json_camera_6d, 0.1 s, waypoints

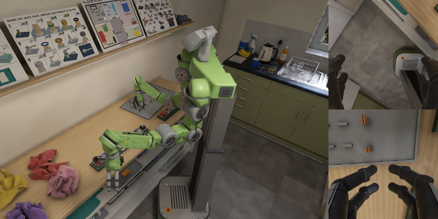R -213 -16 1850, -4 81 59, 84 35 -42, 19, tips 18 -18 147, 18 17 147, -18 16 147, -18 -16 146. L -243 328 1077, -5 80 60, -4 -60 80, 126, tips 18 74 147, 18 -74 147, -18 -74 147, -18 74 147. Base. Camera 2068, 5 -80 -60
{"right": {"position": [-0.213, -0.016, 1.850], "rotation": [0.547, -0.477, 0.688, 0.836, 0.347, -0.424], "gripper": 0.019, "thumb": [0.018, -0.018, 0.147], "index": [0.018, 0.017, 0.147], "middle": [-0.018, 0.016, 0.147], "ring": [-0.018, -0.016, 0.146]}, "left": {"position": [-0.243, 0.328, 1.077], "rotation": [-0.998, -0.015, -0.063, -0.041, -0.604, 0.796], "gripper": 0.126, "thumb": [0.018, 0.074, 0.147], "index": [0.018, -0.074, 0.147], "middle": [-0.018, -0.074, 0.147], "ring": [-0.018, 0.074, 0.147]}, "base": [0.000, 0.000, 0.000]}

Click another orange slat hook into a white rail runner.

{"right": {"position": [-0.198, -0.053, 1.909], "rotation": [0.539, -0.484, 0.690, 0.841, 0.355, -0.408], "gripper": 0.019, "thumb": [0.018, -0.018, 0.147], "index": [0.018, 0.017, 0.147], "middle": [-0.018, 0.017, 0.147], "ring": [-0.018, -0.016, 0.146]}, "left": {"position": [-0.243, 0.328, 1.077], "rotation": [-0.998, -0.015, -0.063, -0.041, -0.603, 0.797], "gripper": 0.126, "thumb": [0.018, 0.074, 0.147], "index": [0.018, -0.074, 0.147], "middle": [-0.018, -0.074, 0.147], "ring": [-0.018, 0.074, 0.147]}, "base": [0.000, 0.000, 0.000]}
